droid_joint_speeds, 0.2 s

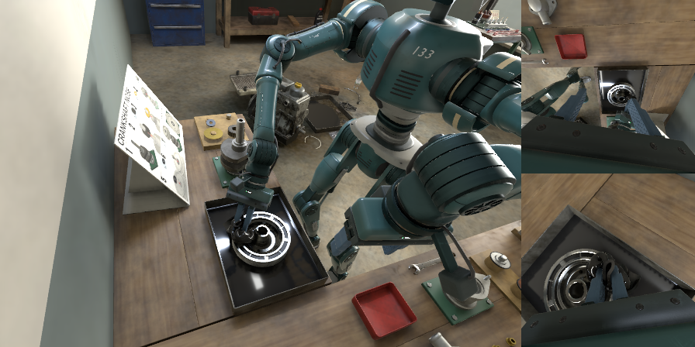R joints 84 -1 -121 59 -97 31 33, 597 80 74, 41 35 -84, 64 -77 0, 12. L joints 109 48 -103 65 -68 98 82, 534 346 335, -8 -19 -98, 91 -42 0, 76. Torso joints 456. Base. Camera 819 443 699, -42 -58 -70, -86 49 11

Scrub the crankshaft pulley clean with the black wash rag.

[-0.29, -0.72, 0.25, -1.05, 0.33, 0.26, -0.54, 0.93, 0.00, 0.01, 0.00, 0.01, 0.00, 0.00, 0.00, 0.31, 0.000, 0.000, 0.000, 0.00]
